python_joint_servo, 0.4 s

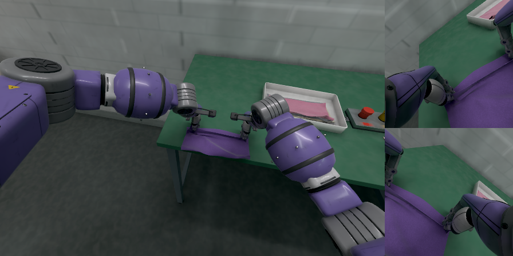R joints 56 16 -39 84 17 -79 36, 565 -93 25, -14 0 -99, 99 0 -14, 0, tips 16 43 124, 24 48 125, 7 49 126, -11 43 55. L joints 97 29 -106 84 49 -55 73, 564 98 25, -14 0 -99, -99 0 14, 0, tips 16 -46 123, 26 -50 126, 6 -47 125, -10 -43 56. Torso joints 476. Base. Head 12 50. Camera 139 16 541, 63 13 -77, 21 -98 0
right.servo_j([0.982, 0.283, -0.682, 1.459, 0.299, -1.379, 0.624])
right.gripper.move(0.000)
right.move_thumb(0.016, 0.043, 0.124)
right.move_index(0.024, 0.048, 0.125)
right.move_middle(0.007, 0.049, 0.126)
right.move_ring(-0.011, 0.043, 0.055)
left.servo_j([1.689, 0.513, -1.846, 1.464, 0.858, -0.951, 1.279])
left.gripper.move(0.000)
left.move_thumb(0.016, -0.046, 0.123)
left.move_index(0.026, -0.050, 0.126)
left.move_middle(0.006, -0.047, 0.125)
left.move_ring(-0.010, -0.043, 0.056)
torso.move(0.476)
base.move(0.000, 0.000, 0.000)
head.move(0.209, 0.874)

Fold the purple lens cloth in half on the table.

right.servo_j([0.980, 0.310, -0.697, 1.526, 0.306, -1.411, 0.653])
right.move_thumb(0.021, 0.086, 0.096)
right.move_index(0.016, 0.027, 0.114)
right.move_middle(0.002, 0.026, 0.110)
left.servo_j([1.708, 0.542, -1.842, 1.533, 0.841, -0.982, 1.311])
left.move_thumb(0.022, -0.085, 0.097)
left.move_index(0.016, -0.026, 0.113)
left.move_middle(0.003, -0.026, 0.110)
left.move_ring(-0.010, -0.042, 0.056)
